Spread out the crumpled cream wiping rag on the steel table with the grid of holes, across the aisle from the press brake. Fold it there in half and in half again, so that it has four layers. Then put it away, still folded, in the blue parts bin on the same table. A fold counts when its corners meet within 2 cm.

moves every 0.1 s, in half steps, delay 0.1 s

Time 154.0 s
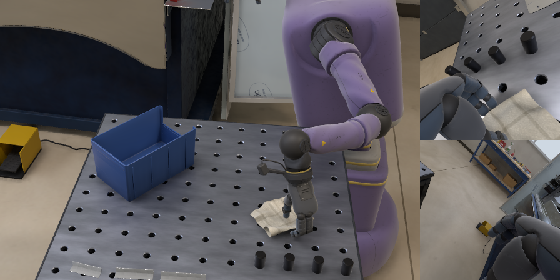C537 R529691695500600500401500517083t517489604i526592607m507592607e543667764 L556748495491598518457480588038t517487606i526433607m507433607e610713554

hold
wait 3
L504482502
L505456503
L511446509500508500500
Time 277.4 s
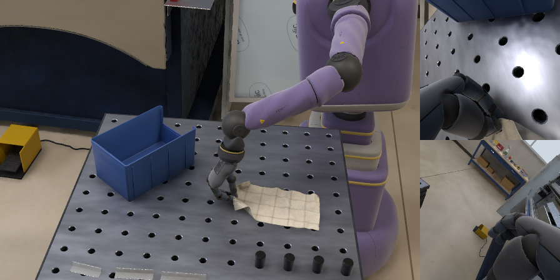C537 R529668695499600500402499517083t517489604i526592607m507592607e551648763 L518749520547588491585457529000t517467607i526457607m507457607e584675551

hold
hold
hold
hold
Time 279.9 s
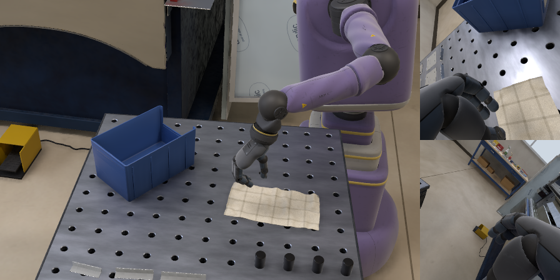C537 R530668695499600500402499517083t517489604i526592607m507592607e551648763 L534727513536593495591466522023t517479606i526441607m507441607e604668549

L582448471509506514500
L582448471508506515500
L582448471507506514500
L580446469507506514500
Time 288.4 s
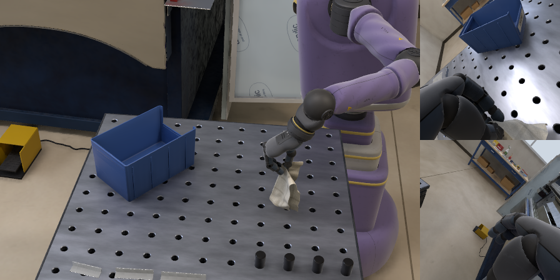C537 R529668695499600500402499517083t517489604i526592607m507592607e551648763 L546722515518598496598482507000t517475605i526462606m507461606e626671552

L464518508494494471500
L448520510497500473500
L443518511496500480500
L443518511496500486500
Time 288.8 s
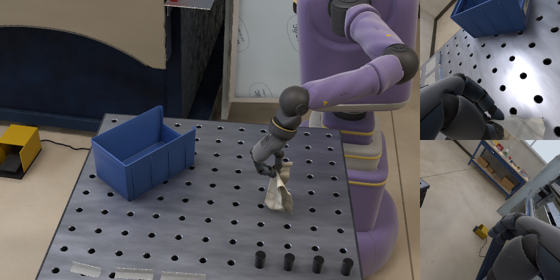C537 R529668695499600500401499517083t517489604i526592607m507592607e551648763 L540726517535593494593466515000t517475605i526462606m507462606e614668550

L444520512498500487500
L445528511
L448534510
L451538510
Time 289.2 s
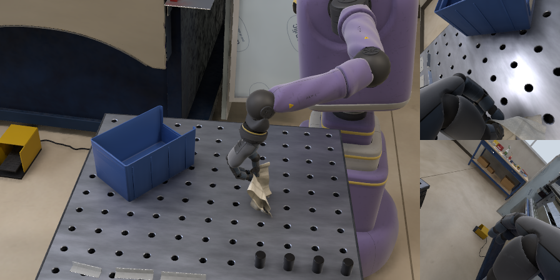C537 R529668695499600500401499517083t517489604i526592607m507592607e551648763 L527732518544590493589458516000t517475605i526462606m507462606e598670549

L452540509
L455540508
L458538508
L461534508
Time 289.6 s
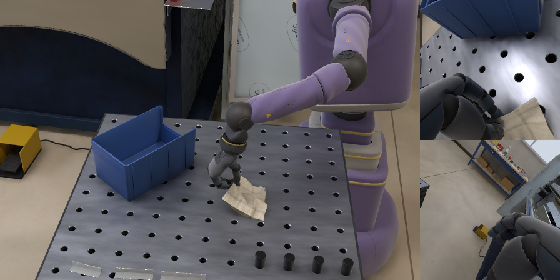C537 R529668695499600500402499517083t517489604i526592607m507592607e551648763 L516742520544590493589458516000t517475605i526462606m507462606e585674550

L468528506
L482514505
hold
hold
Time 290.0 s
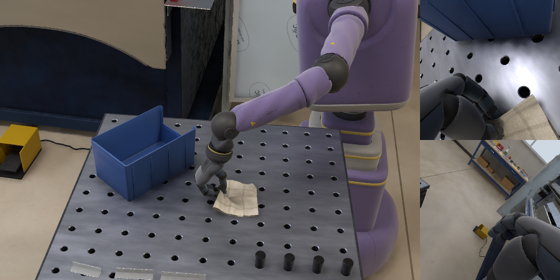C537 R529668695499600500402499517083t517489604i526592607m507592607e551648763 L509749521544590493589458516000t517475605i526462606m507462606e577677553

hold
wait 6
Li500501499
Lt501500500i500494501m500493501
Lt500504500i500483501m500484501
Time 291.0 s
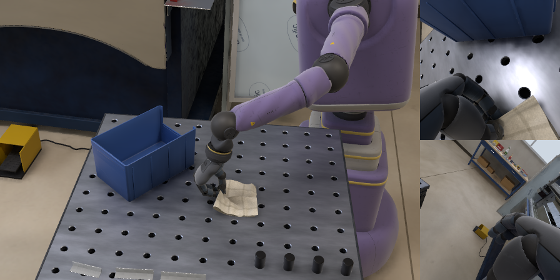C537 R529668695499600500402499517083t517489604i526592607m507592607e551648763 L509748521543590493589458516000t517475605i526461606m507461606e577677553

Lt500506501i500480501m500482501
Li500484500
Lm500491500
hold
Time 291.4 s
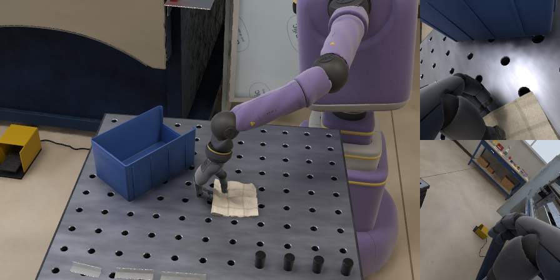C537 R529668695499600500401499517083t517489604i526592607m507592607e551648763 L509748521543590493589458516022t517480606i526442607m507442607e577677553

hold
hold
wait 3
L502488501
L499462502
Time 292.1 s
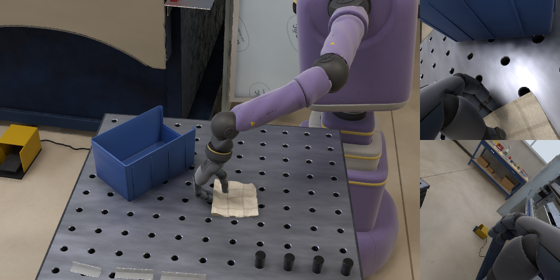C537 R529668695499600500402499517083t517489604i526592607m507592607e551648763 L509748521543590493589458516026t517481606i526439607m507439607e577677553

L500440500499498502500
L517434493500490506500
L534436485501480508500
L554436475502472513500
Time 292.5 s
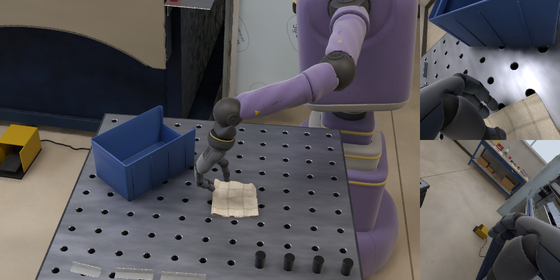C537 R529668695499600500401499517083t517489604i526592607m507592607e551648763 L510737520541591495590461521026t517480606i526439607m507439607e581674552

L566440470502468513500e574486485
L570440469501468514500e576494490
L570440471502468515500e576492495
L570440471502466515500e572490500
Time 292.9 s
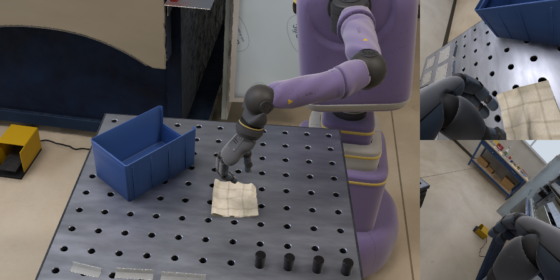C537 R529668695499600500402499517083t517489604i526592607m507592607e551648763 L524724514531595504586470542026t517480606i526439607m507439607e598671549

L569440470501466514500
L569440470501468514500
L563448473502472513500
L536470486502484507500
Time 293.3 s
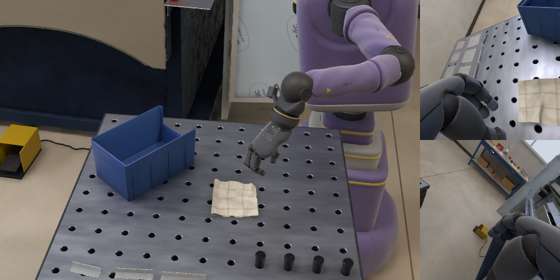C537 R529668695499600500401499517083t517489604i526592607m507592607e551648763 L538711507518598511576479562026t517480606i526439607m507439607e614669550

hold
hold
hold
L483530517496490505500t500507500i500493500m500493500
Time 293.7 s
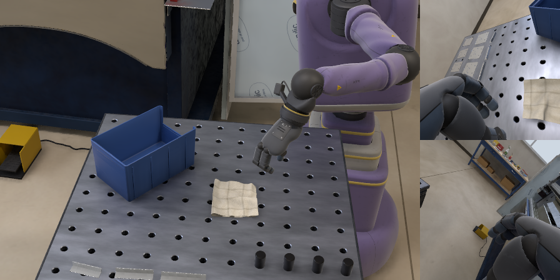C537 R529668695499600500401499517083t517489604i526592607m507592607e551648763 L540709506516598513573480565026t517480606i526439607m507439607e617669550

L461564532491480508500
L452576540489478509500i500495500m500495500
L452576540489478509500e477512496
L452576540489478509500
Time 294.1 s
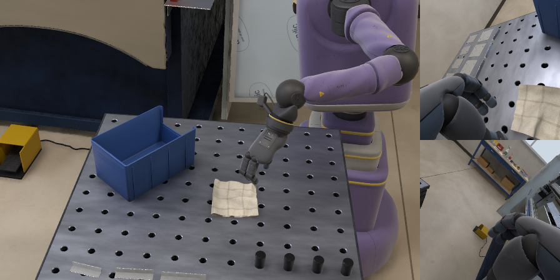C537 R529668695499600500401499517083t517489604i526592607m507592607e551648763 L532723512509599508565488575039t517487606i526432607m507432607e616669550

L453574538489478509500
L461572532491482508500
L469566526493486508500
L484560515496490505500
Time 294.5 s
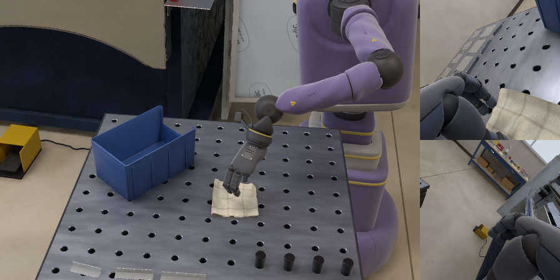C537 R529668695499600500402499517083t517489604i526592607m507592607e551648763 L522740519502600501554498584039t517487606i526432607m507432607e608671549

L495550506
L502538501
L503526500499500502500
L502510501
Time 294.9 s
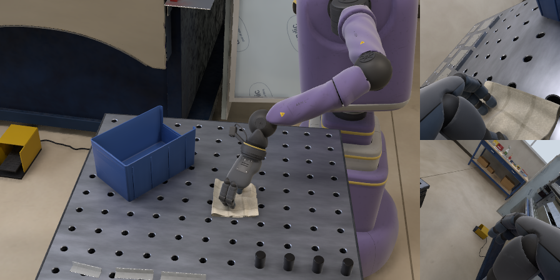C537 R529668695499600500402499517083t517489604i526592607m507592607e551648763 L520751520500600500552500585040t517488606i526433607m507433607e601672549

Lm500499500
L504510501
Lt501499500
L504508501
L504504501500506500500m500499500
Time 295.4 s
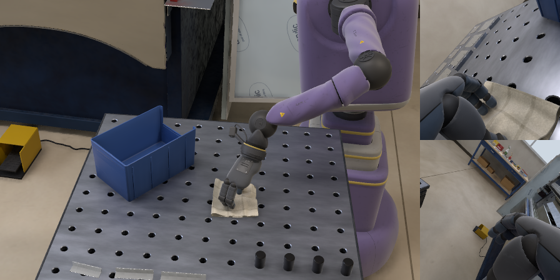C537 R530668695499600500401499517083t517489604i526592607m507592607e551648763 L520751520500600500552500586040t516488606i526433606m507433606e600673549

L508498499500514500500
L513498498500522500500
L515498498500530500500t500499499
L515498498500536500500m500499500e521502500
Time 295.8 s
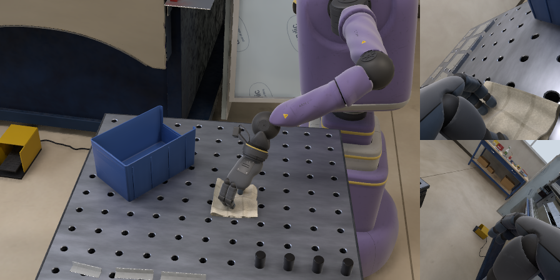C537 R529668695499600500402499517083t517489604i526592607m507592607e551648763 L520751520500600501560500580039t517487606i526433606m507433606e603672549

L517498496499536502500e518500500
L517498496499536502500
L515498498500536500500
L514496496500536500500
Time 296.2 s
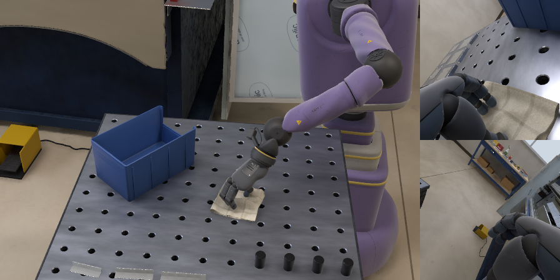C537 R529668695499600500401499517083t517489604i526592607m507592607e551648763 L523751519500600500579500562039t517487605i526432606m507432606e607671549

L515496495499534502500t499501501
L515496495499534502500
L514496496500534500500
L513498498500536500500
